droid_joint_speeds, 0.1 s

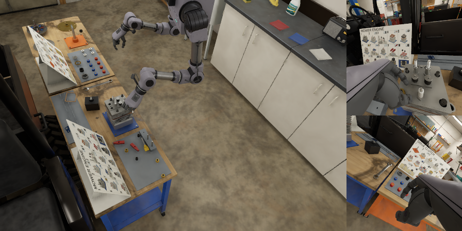R joints -16 5 125 10 -73 -7, 380 -269 158, -1 0 -100, 98 17 -1, 19, tips 15 22 124, 23 71 125, 5 43 74, -11 40 66, -27 37 60. L joints -12 4 118 -7 -68 58, 429 298 166, 24 -35 -91, -69 -72 10, 12, tips 14 -25 125, 22 -62 125, 5 -43 74, -11 -40 66, -27 -37 60. Torso joints 630. Base. Camera 526 1228 1256, -25 -57 -78, -95 29 9

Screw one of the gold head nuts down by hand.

[0.01, -0.01, 0.00, 0.00, 0.00, 0.00, 0.80, 0.000, 0.000, 0.000, 0.000, 0.000, 0.000, 0.000, 0.000, 0.000, 0.000, 0.000, 0.000, 0.000, 0.000, 0.000, -0.05, 0.12, 0.04, 0.08, 0.00, 0.06, 0.90, 0.000, 0.000, 0.000, -0.004, -0.017, 0.011, 0.000, 0.000, 0.000, 0.000, 0.000, 0.000, 0.000, 0.000, 0.000, 0.000, 0.000, 0.000, 0.00]
